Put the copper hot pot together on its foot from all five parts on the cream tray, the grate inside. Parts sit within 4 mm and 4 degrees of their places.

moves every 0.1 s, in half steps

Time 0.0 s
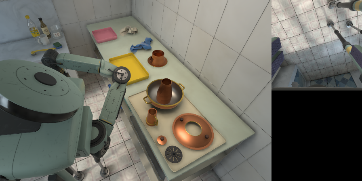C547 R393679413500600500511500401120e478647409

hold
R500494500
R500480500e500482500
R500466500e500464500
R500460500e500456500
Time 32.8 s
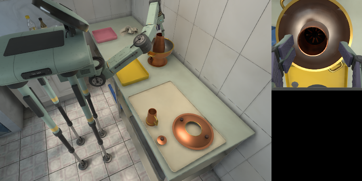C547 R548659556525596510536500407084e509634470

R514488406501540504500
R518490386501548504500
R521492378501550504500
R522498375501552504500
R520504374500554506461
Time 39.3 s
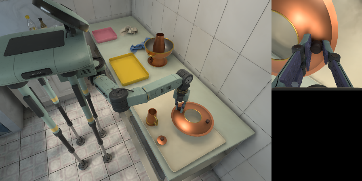C547 R566705401507599489410511541020e479650372

R469452549498470499500
R471452550499470497500
R470452547500472500500
R470452547500472500500
R471452550501470498500
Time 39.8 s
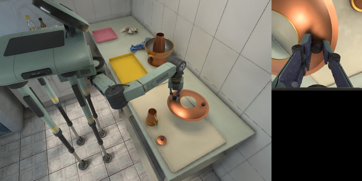C547 R558692413509599491402510516020e476644373

R469450549501470498500
R470452547500472500500
R469456549498470499500
R469458549499472497500
R469460549501472498500e503498503
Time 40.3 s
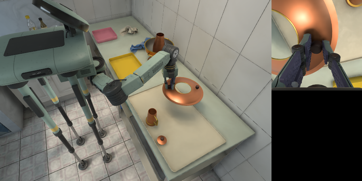C547 R550681427511599493401510488020e475640375

R468460546501472498500e510506503
R467462548501470498500e511500506
R467462550500470500500e508492509
R466464552500472500500e509488511
R467468550501472498500e509490511
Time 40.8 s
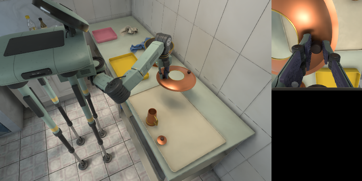C547 R541671440512599497408510462020e478639377

R466468552501470498500e509490511
R466468554503470499500e512490514
R465468556503472499500e513488517
R465472556501472498500e515488518
R462474557501470498500e518490521
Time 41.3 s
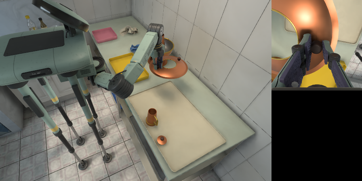C547 R532663454513599500421510439020e482635381

R462476557500470500500e531502523
R465476556502472501500
R466478554503472499500
R462478557503470499500
R461480557501470498500
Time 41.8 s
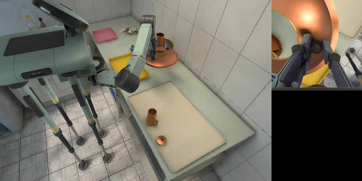C547 R522658469512599504441510420021e489634389

R462482559503472499500
R462484559503472499500
R461484561503470499500
R462486559502470501500
R462486559502472501500
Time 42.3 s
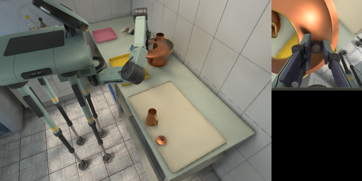C547 R512654485510599506465509407021e496631400

R462486557503472499500
R467488550503476499500
R471488543503478499500
R479490531502484501500e508494521
R487494519504490501500e501496509
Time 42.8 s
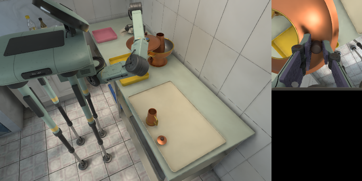C547 R504651497508599508485509401021e500628410

R493496508
R497496503503500499500
R500498500503500499500
hold
R502498501504500499500
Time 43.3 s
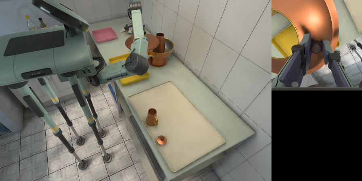C547 R504651499508599509487510401021e500627411

R508492509
R517488518503502499500
R527482532502504501500
R535476541502504501500e520498549
R545472550504506501500e530506564
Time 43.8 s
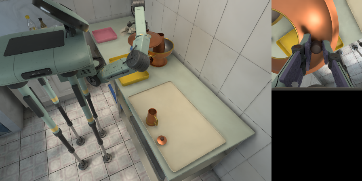C547 R509648505507599509485510402021e503626418

R550474558504506499500e524502569
R555480564504506499500e513492569
R555486564503506499500
R557496565504508499500
R558506567504508499500
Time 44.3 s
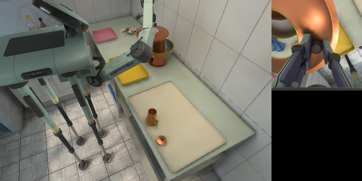C547 R523644521506599509478510403021e507625436

R559518565504506499500
R555524562503506499500
R549524556504506499500
R541522549504504499500
R531524535
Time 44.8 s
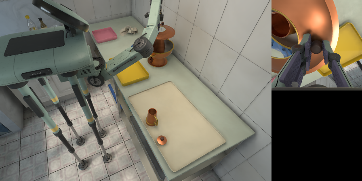C547 R537650536505599510473511404021e510629453

R520532523503502497500
R509544511
R505556504
R502562501
R500566500502500501500
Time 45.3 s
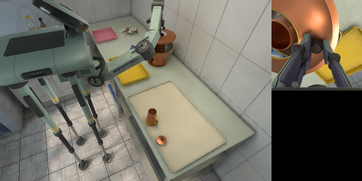C547 R540663539506599510472511405021e513635452

R497560501
R500552500
R500540500
R500526500
R498510499
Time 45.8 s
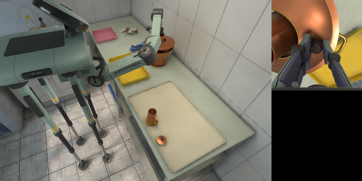C547 R540676540505599510472511405021e516641449

hold
R500498500
hold
hold
R498500499
R498504499504500501500
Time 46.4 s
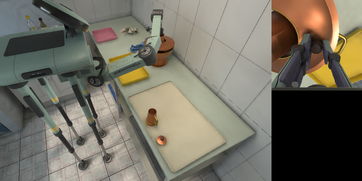C547 R540677540505599510472511405021e516641449

R498508499
R500508500
R500508500
R500508500
R500510500
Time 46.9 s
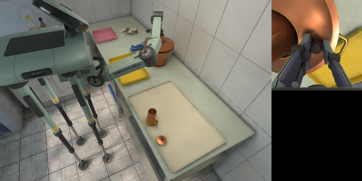C547 R540680540505599511472512405021e517643448

R500510500
R500510500
R500510500
R500508500
R500498500
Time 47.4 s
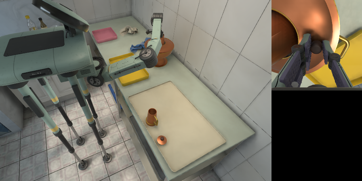C547 R540682540505599511472512405021e518644447

hold
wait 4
R500498500503500499514
R500500500500500500512
hold
hold
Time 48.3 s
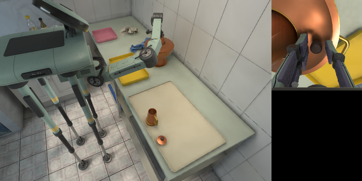C547 R540682540505599511472512405033e518644447

hold
R497484497
R494460492
R494446479498502499500
R492446461499504497500
